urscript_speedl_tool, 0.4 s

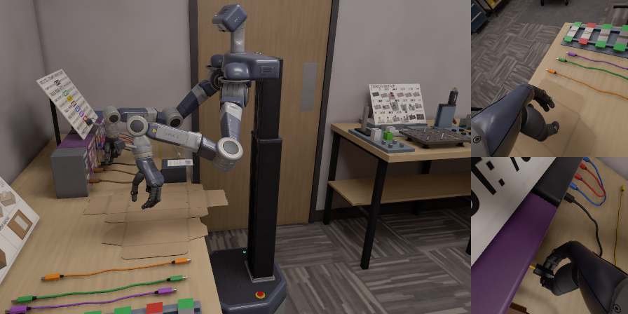R -594 612 1546, -8 90 -43, -13 42 90, 15, tips 16 30 125, 23 60 125, 6 61 126, -10 43 56, -22 42 51. L -291 524 992, -39 92 -6, -86 -34 38, 28, tips 15 -25 124, 24 -68 125, 6 -69 125, -10 -40 66, -21 -39 59. Base. Camera 667, 1 35 94, 100 -2 0

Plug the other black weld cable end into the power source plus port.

speedl(in_tool([0.024, -0.003, 0.006, 0.00, 0.00, 0.00]), a=5) # right
rq_move(254) # right
set_thumb([0.000, 0.000, 0.000]) # right
set_index([0.000, 0.000, 0.000]) # right
set_middle([0.000, 0.000, 0.000]) # right
set_ring([0.000, 0.000, 0.000]) # right
set_little([0.000, 0.000, 0.000]) # right
speedl(in_tool([0.000, 0.000, 0.000, 0.00, 0.00, 0.00]), a=5) # left
rq_move(180) # left
set_thumb([0.000, 0.000, 0.000]) # left
set_index([0.000, 0.000, 0.000]) # left
set_middle([0.000, 0.000, 0.000]) # left
set_ring([0.000, 0.000, 0.000]) # left
set_little([0.000, 0.000, 0.000]) # left
set_base([0.000, 0.000, 0.000])
